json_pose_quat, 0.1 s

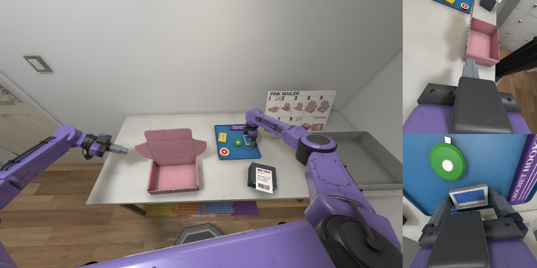R 603 -409 22, -2 -13 -99, 99 -12 0, 94. L 525 291 182, -12 -83 -54, -99 8 11, 0. Base. Head -9 50. Camera 127 -13 727, 63 -10 -77, -16 -99 0
{"right": {"position": [0.603, -0.409, 0.022], "rotation": [0.044, 0.745, 0.663, -0.051], "gripper": 0.094}, "left": {"position": [0.525, 0.291, 0.182], "rotation": [0.382, 0.616, -0.626, 0.288], "gripper": 0.000}, "base": [0.000, 0.000, 0.000], "head": [-0.163, 0.881]}

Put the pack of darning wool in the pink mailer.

{"right": {"position": [0.603, -0.409, 0.021], "rotation": [0.046, 0.746, 0.663, -0.050]}, "left": {"position": [0.524, 0.291, 0.182]}}
